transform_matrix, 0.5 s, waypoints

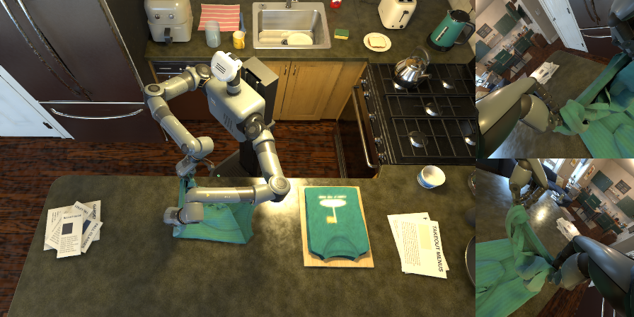R 450 151 234, 0 0 -100, 97 -25 0, 0, tips 15 35 124, 24 49 124, 6 49 126, -14 43 57. L 598 280 238, 0 0 -100, -64 77 0, 1, tips 16 -32 124, 24 -49 124, 6 -50 126, -13 -48 121. Base. Camera 599 713 1459, -28 -36 -89, -77 64 -1
right matrix: 0.247 0.969 -0.002 0.450 0.969 -0.247 0.001 0.151 0.000 -0.002 -1.000 0.234; gripper: 0.000; thumb: 0.015 0.035 0.124; index: 0.024 0.049 0.124; middle: 0.006 0.049 0.126; ring: -0.014 0.043 0.057
left matrix: -0.767 -0.642 0.001 0.598 -0.642 0.767 0.000 0.280 -0.001 0.000 -1.000 0.238; gripper: 0.001; thumb: 0.016 -0.032 0.124; index: 0.024 -0.049 0.124; middle: 0.006 -0.050 0.126; ring: -0.013 -0.048 0.121
base: 0.000 0.000 0.000

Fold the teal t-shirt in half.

right matrix: 0.337 0.941 -0.002 0.463 0.941 -0.337 -0.007 0.108 -0.008 0.000 -1.000 0.234; thumb: 0.023 0.079 0.101; index: 0.022 0.027 0.113; middle: 0.006 0.028 0.112; ring: -0.013 0.043 0.057
left matrix: -0.821 -0.571 0.005 0.621 -0.571 0.821 -0.002 0.224 -0.003 -0.005 -1.000 0.238; gripper: 0.000; thumb: 0.023 -0.075 0.102; index: 0.022 -0.025 0.111; middle: 0.006 -0.036 0.117; ring: -0.013 -0.047 0.121
base: 0.000 0.000 0.092
